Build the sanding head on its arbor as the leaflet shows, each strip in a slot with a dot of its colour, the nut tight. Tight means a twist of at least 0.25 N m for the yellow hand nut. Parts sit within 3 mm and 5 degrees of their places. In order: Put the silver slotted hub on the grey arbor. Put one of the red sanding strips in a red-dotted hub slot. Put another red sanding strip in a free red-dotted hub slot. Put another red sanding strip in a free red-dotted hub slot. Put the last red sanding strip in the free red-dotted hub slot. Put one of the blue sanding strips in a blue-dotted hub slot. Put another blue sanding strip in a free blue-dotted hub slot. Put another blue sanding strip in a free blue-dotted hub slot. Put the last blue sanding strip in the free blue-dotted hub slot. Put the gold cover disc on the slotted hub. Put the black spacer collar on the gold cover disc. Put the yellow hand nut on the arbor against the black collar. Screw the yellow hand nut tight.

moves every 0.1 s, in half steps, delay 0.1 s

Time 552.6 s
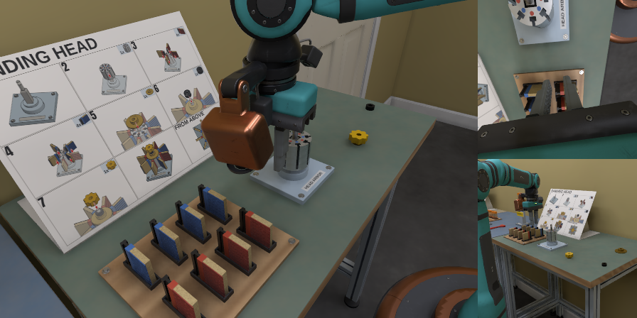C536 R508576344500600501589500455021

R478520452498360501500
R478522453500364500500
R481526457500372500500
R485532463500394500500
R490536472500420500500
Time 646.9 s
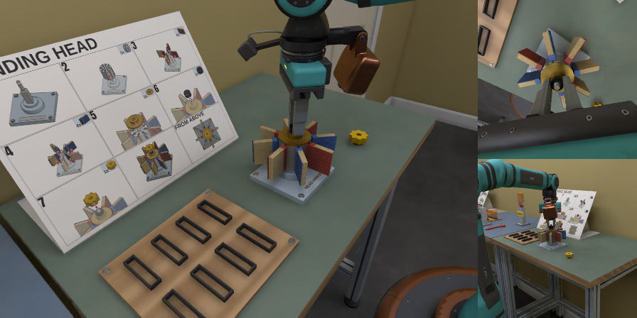C536 R523577371500600500492500600021

R502500500500500500538
hold
hold
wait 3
R502486498
R502464498
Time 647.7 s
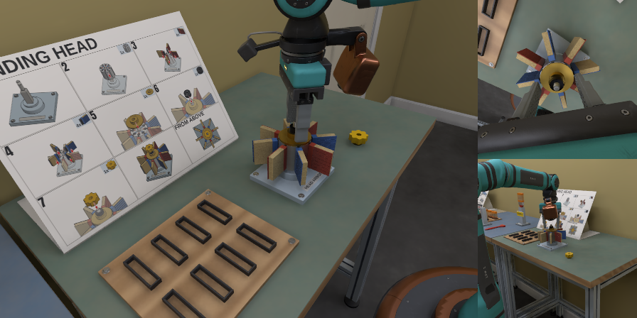C536 R523577371500600500492500600059

R512448505500484500500
R527444516500456500500
R548462528500422500500
R563488538500396500500
R573512545502380501500
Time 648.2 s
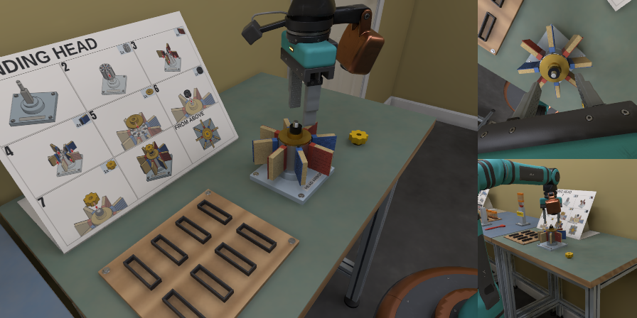C536 R526569373500600500474500596059

R576526547502376501500
R575532545502374501500
R575532547500374500500
R574532547502374499500
R575532548502374499500
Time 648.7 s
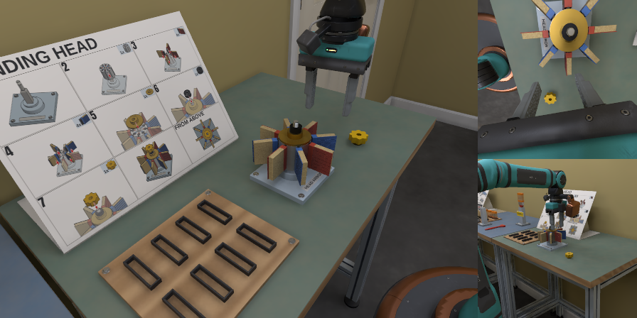C536 R539573381500600499414500552059

R574532547502376501500
R573534545502376502500
R571538545502378500500
R568550544502382500500
R559562539501394498500
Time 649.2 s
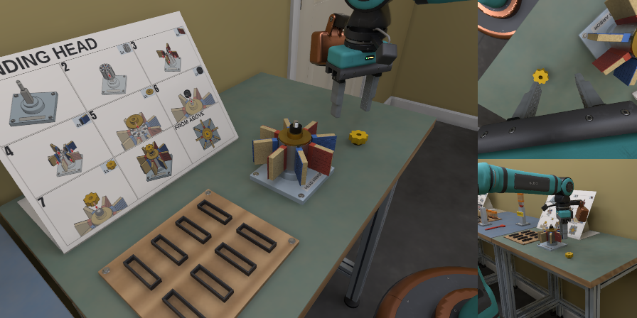C536 R555581392499600500409499460059

R545566527500424500500
R529560515500452500500
R514538507
R507518502
hold
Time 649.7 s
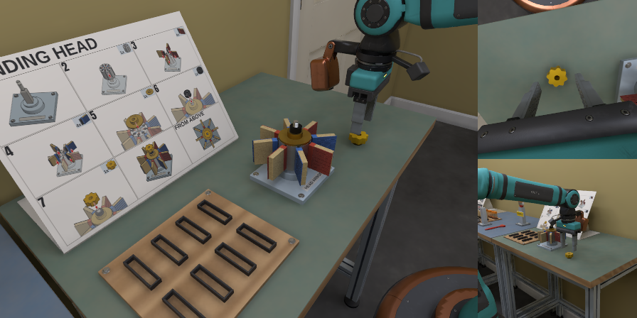C536 R563593398500600499441499419059

R502500499
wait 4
R500498497
hold
hold
hold
R500514500
R498528501
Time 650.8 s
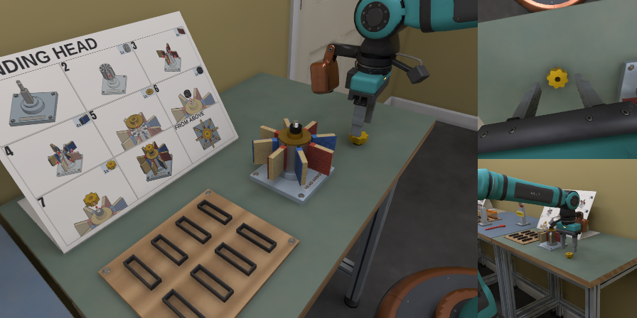C536 R563594398500600499441499419059

R498542501
R497540500
R499528498
hold
hold
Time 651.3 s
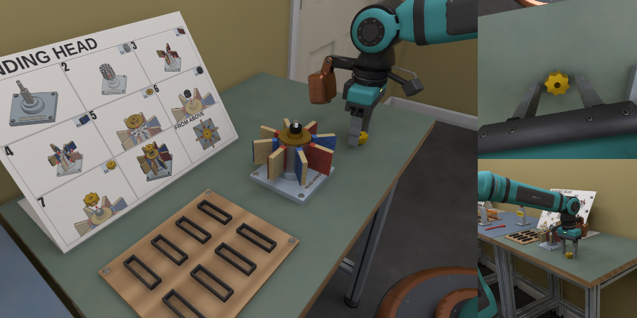C536 R563600398500600499441499419059

R502500499
hold
hold
R502498499502500499460
R502498499502500499460
R502498499500500500460
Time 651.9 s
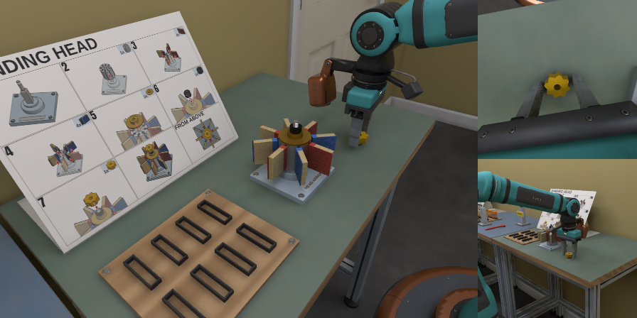C536 R563601398500600500441500419040

R502498499500500500490
R502486499500500500490
R500464497500500500490
R499440498
R499424498
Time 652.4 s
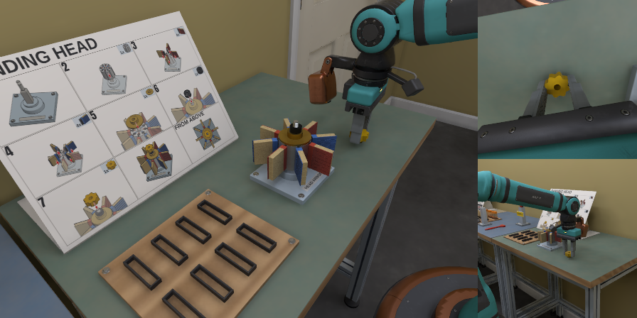C536 R563599398500600500441500419035

R499432498
R502454499
R502478499
hold
hold
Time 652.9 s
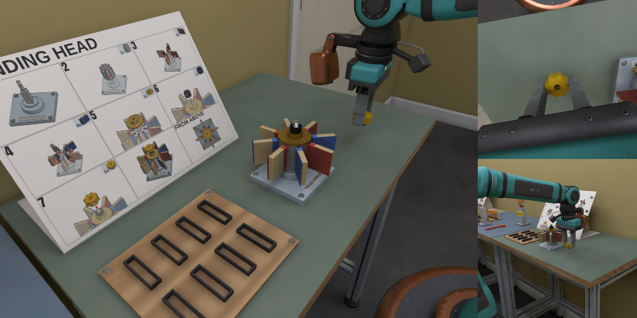C536 R563589398500600500441500419035

hold
R492492493500482500500
R482486486501460502500
R468478476501426502500
R457470468501398502500
R449466464500380500500
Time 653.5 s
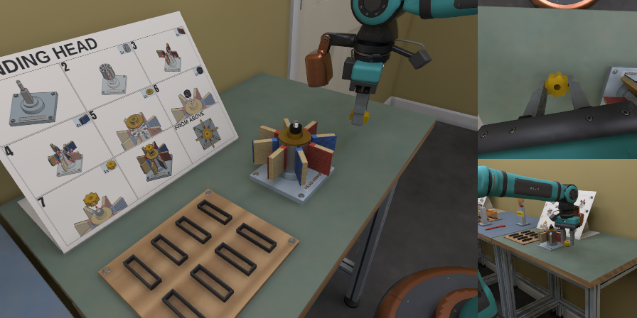C536 R560587396500600500463500407035

R444464461500370500500
R445464461498368500500
R444464459498366500500
R444464459498366500500
R444464459500364500500
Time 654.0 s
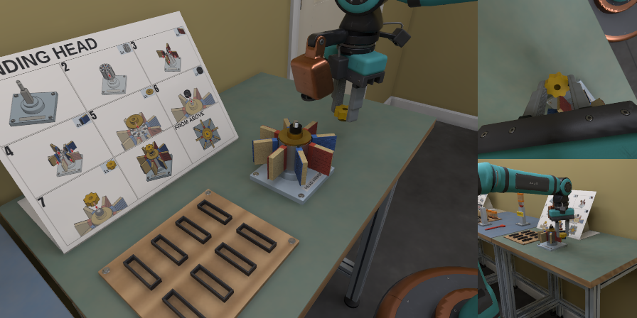C536 R548580388500600500550500413035

R444464458500366500500
R444462459499366501500
R443462460498366501500
R443462461500366500500
R445464460500364500500
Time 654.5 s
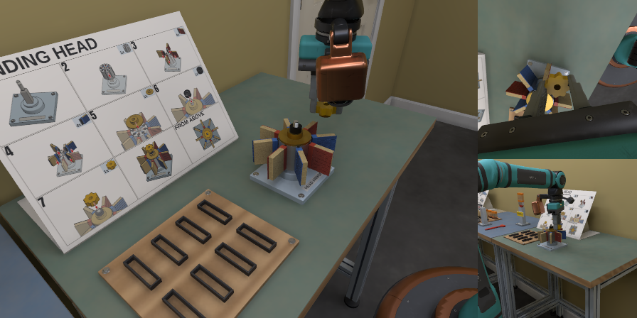C536 R537573380500600500599500490035

R446464461500366500500
R446470462500370500500
R448476463500380500500
R459492470500402500500
R472506478500430500500
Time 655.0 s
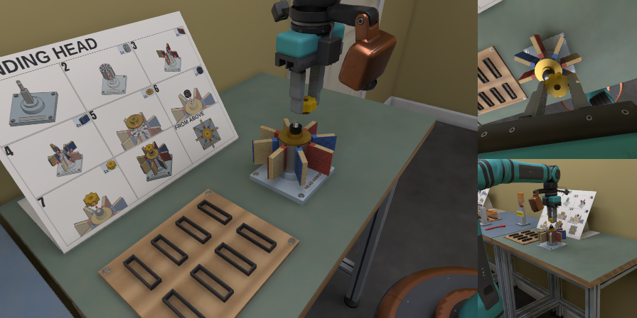C536 R526567373500600500570500572035

R484512487500460500500
hold
hold
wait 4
R504496500
hold
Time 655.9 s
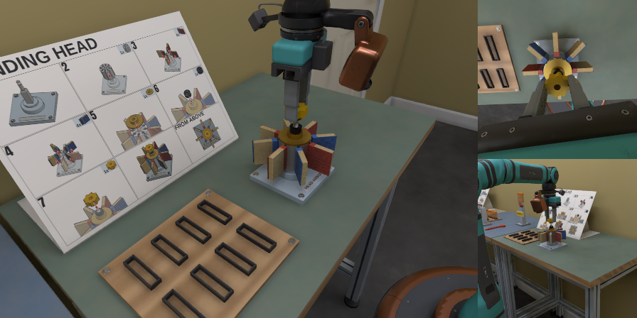C536 R523569371500600500551500586035

hold
R504502500
R503508501
R503510501
R502508499
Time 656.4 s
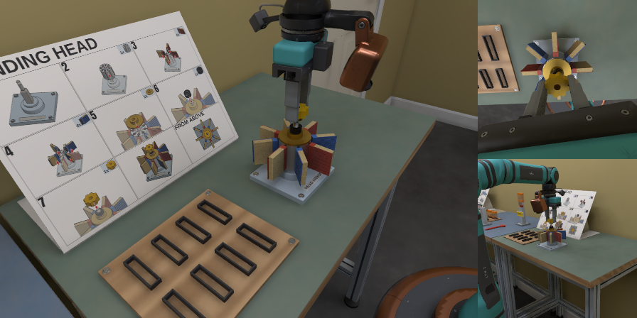C536 R523569371500600500551500586035

R503510498
R503510498
hold
R503504501
hold
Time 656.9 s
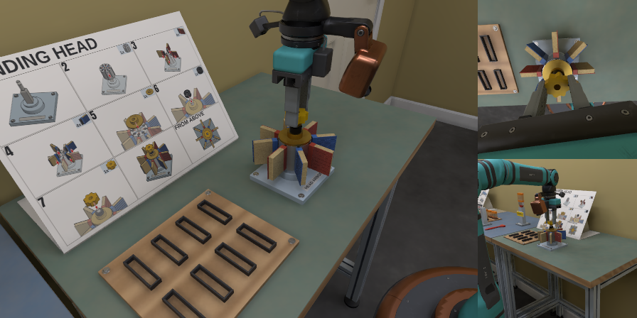C536 R523571371500600500551500586035

hold
R503502501500542500500
R503502501500586500500
R503502501500624500500
R503502500500638500500
R504502501500642500500
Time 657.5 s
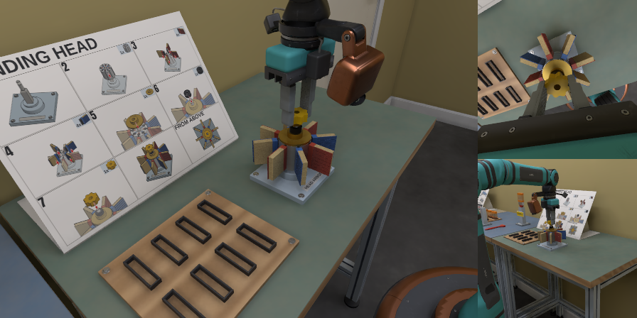C536 R523571371500600500583500556035

R504502500500642500500
R504502501500642500500
R504502500500642500500
R504502500500644500500
R504502501500644500500
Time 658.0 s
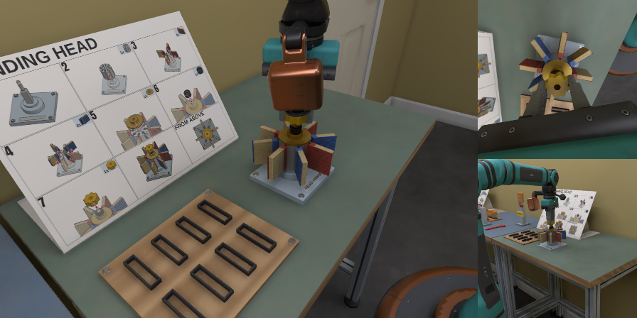C536 R523571371500600500596500472035

R504502500500642500500
R504502499500642500500
R506502499500642500500
R505502498500642500500
R504502499500642500500
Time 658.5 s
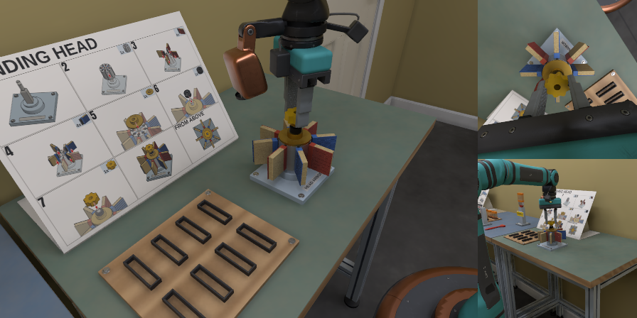C536 R523571371500600500529500404035

R504502498500642500500
R504502498500642500500
R504502499500642500500
R504502498500642500500
R504502499500644500500
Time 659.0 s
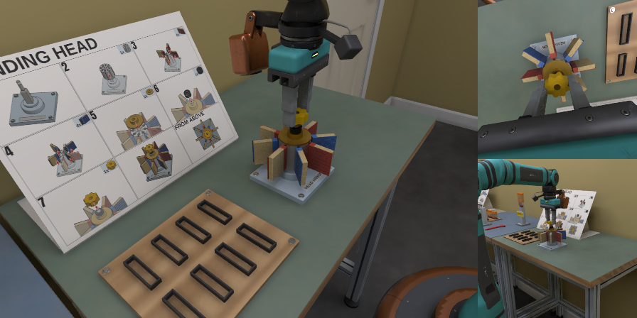C536 R523572371500600500429500429035

R504502498500644500500
R503502499500642500500
R502502499500642500500
R502502498500642500500
R502502500500642500500
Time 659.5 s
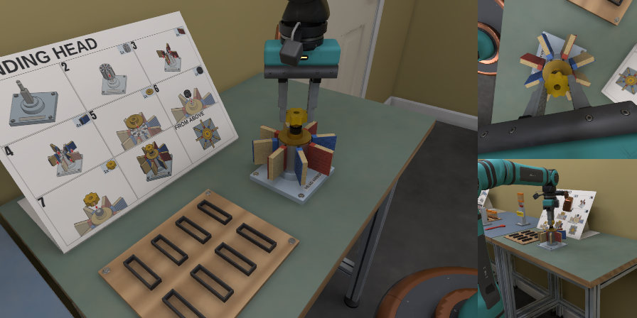C536 R523572371500600500402500520035

R502502499500642500500
R502502499500642500500
R503502500500642500500
R503502500500642500500
R503502499500636500500
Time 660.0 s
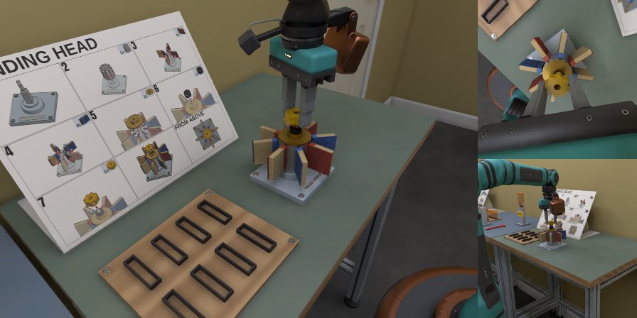C536 R523572371500600500453500588035

R502502499500600500500
hold
hold
R502502500500506500500
hold
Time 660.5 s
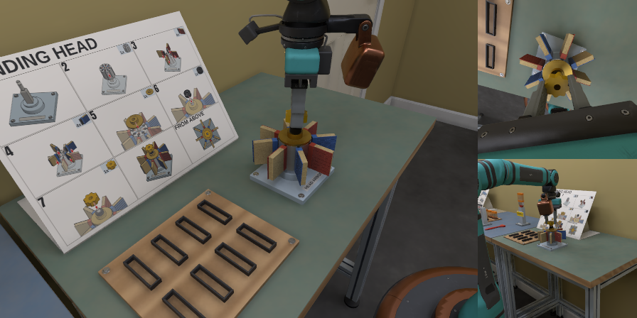C536 R523572371500600500514500599035

hold
R502502500500500500514
R502502500500500500513
hold
hold
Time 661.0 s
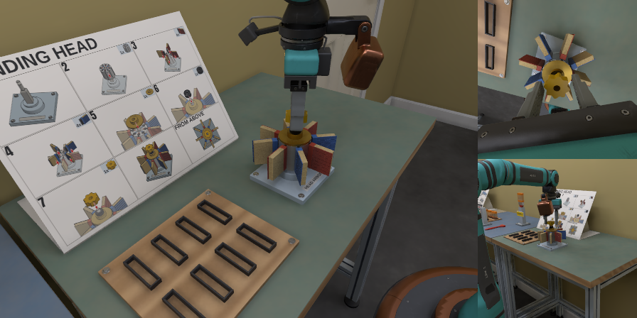C536 R523572371500600500515500599048

R504496499500478500500
R504496499500436500500
R502498500500394500500
R502498498500370500500
R502498498500362500500
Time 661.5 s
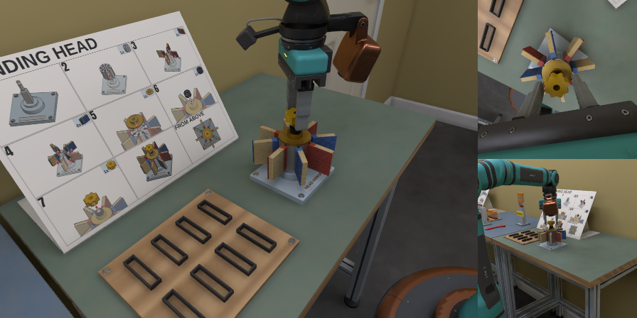C536 R523572371500600500479500598048

R503496497500360500500
R503496499501360503500
R501496498500360503500
R502496499501360502500
R504496498500360500500
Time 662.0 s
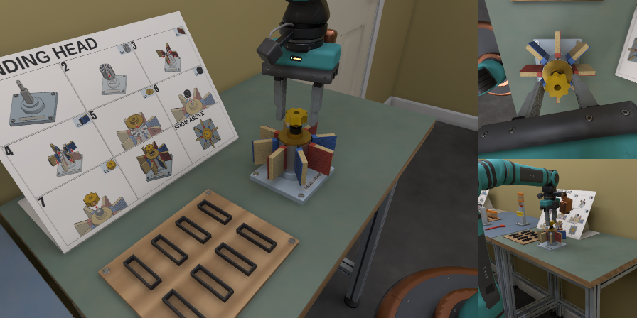C536 R523572371500600500411500546048

R504496499500360500500
R502496500500360500500
R502496500500360502500
R503496499499358502500
R503496499499358502500
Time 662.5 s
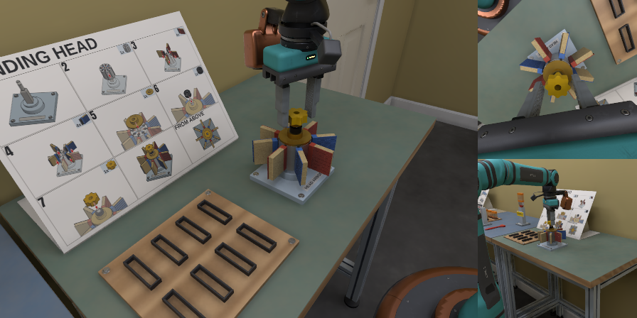C536 R523572371500600500417500444048

R503496500500360500500
R502496499501360502500
R502496499501360502500
R502496499501360502500
R502496500500360500500
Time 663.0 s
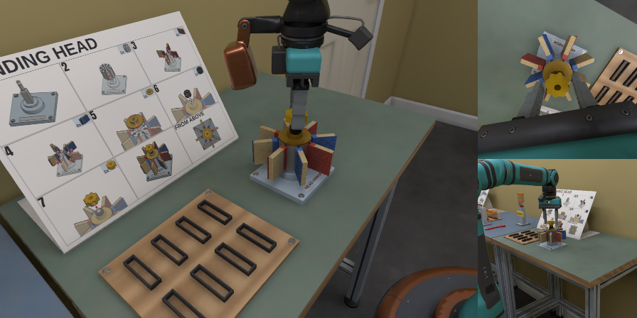C536 R523571371500600500491500400048

R502498498500360500500
R503498499500360500500
R503498499500360500500
R503496500500360500500
R502496499500360500500
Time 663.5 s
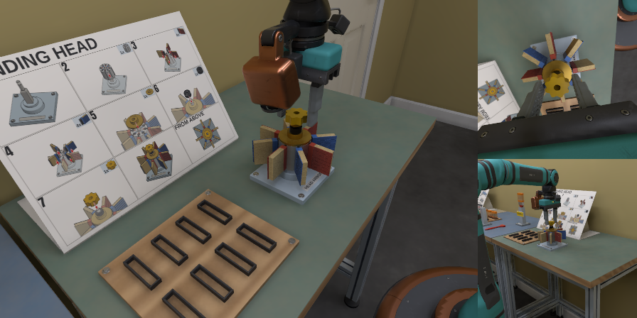C536 R523571371500600500578500437048

R502496499500360500500
R502496499500360500500
R502498500500358500500
R502498498500382498500
R503498499501424498500
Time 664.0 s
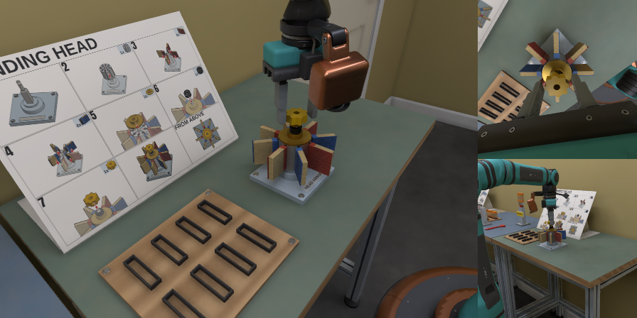C536 R523571371499600500592501539048

hold
hold
hold
hold
R501498498500500500460
R501498498500500500460
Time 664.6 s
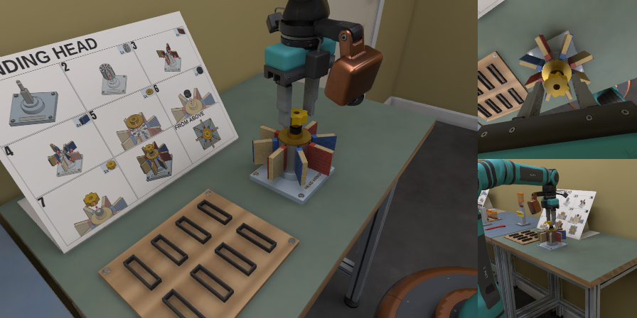C536 R523571371500600500580500559048

R503498500500500500460
R503498500502500501490
R503498500502508501490
R503498500500544500490
R503498500500586500500
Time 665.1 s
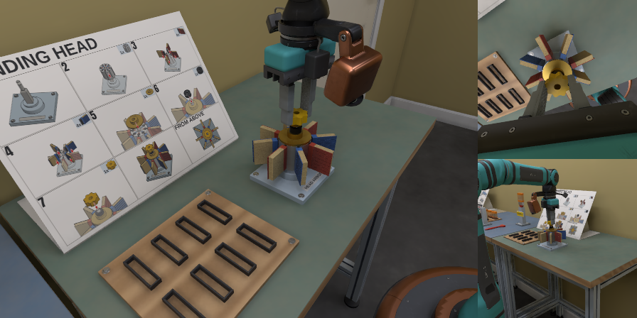C536 R523571371500600500581500558035

R503498499500620500500
R503498499500636500500
R502498499500640500500
R502498498500640500500
R502498498500640500500
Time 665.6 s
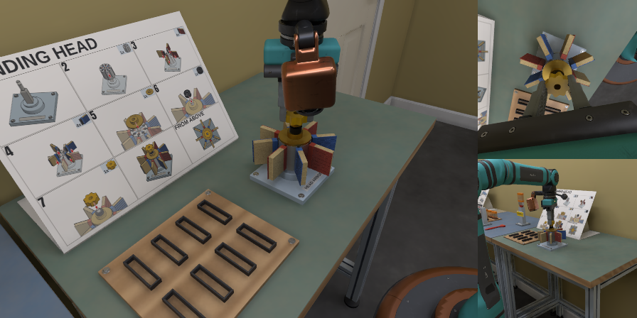C536 R523571371500600500598500479035

R502498499500640500500
R502498499500640500500
R502498499500640500500
R501498498500640500500
R503498499500642500500
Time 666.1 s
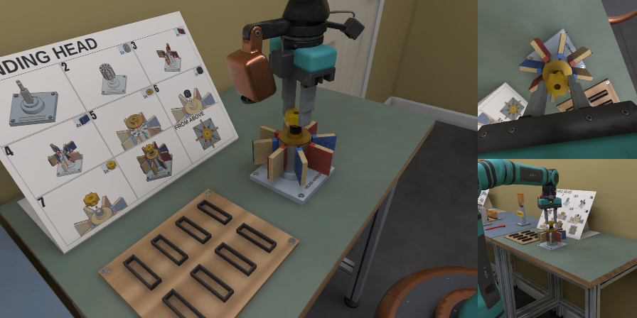C536 R523571371500600500537500407035

R502498499500642500500
R502498498500642500500
R502498498500640500500
R502498499500640500500
R502498499500640500500
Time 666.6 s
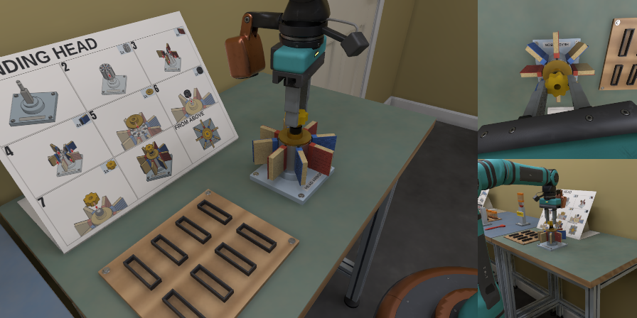C536 R523571371500600500443500418035

R502498499500640500500
R503498500500640500500
R503498499500640500500
R502498499500640500500
R502498498500642500500
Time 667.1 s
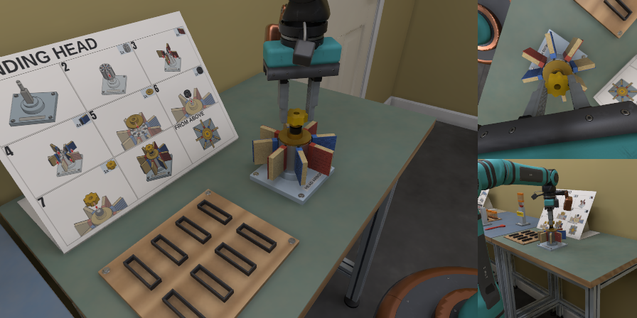C536 R523571371500600500400500501035

R502498498498642500500
R502498499498642501500
R503498498498640501500
R503498497500640500500
R504498498500640500500
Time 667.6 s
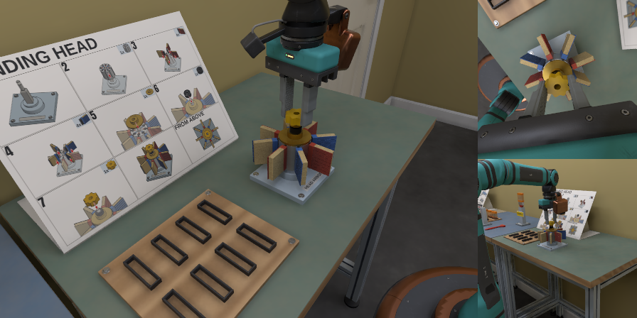C536 R523571371500600500446500584035

R503498499500634500500
R502498499499596502500
R502498498500554500500
hold
hold
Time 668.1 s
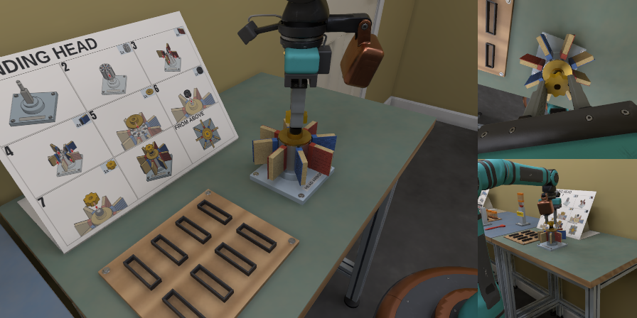C536 R523571371500600500514500599035

hold
hold
R502498498500500500514
R502498498500500500513
hold
hold
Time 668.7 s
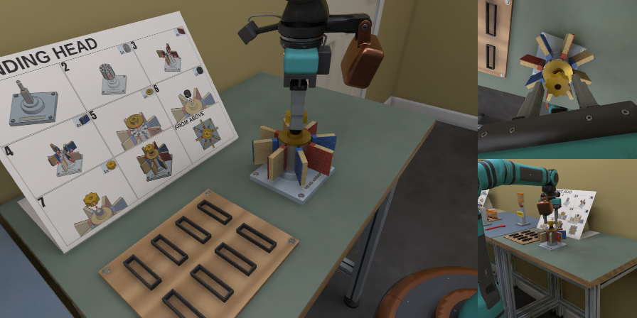C536 R523572371500600500515500599048

R504498499500476502500
R504498499500436502500
R504498499500394500500
R502496500500370500500
R502498500500362500500
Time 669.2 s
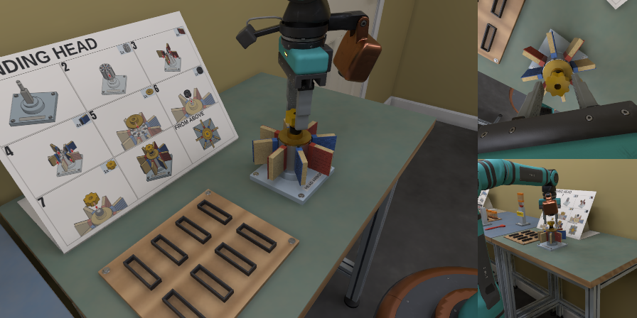C536 R523572371500600500479500598048

R502498501500360500500
R503498499500360500500
R501498498500360500500
R502496499500360500500
R501498497501360502500
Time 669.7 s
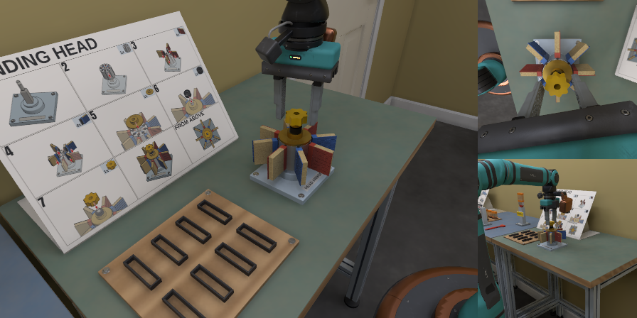C536 R523572371500600500407501537048

R501498498501360502500
R504498498500360502500
R504496498500360500500
R504496499500360500500
R503498499500360500500
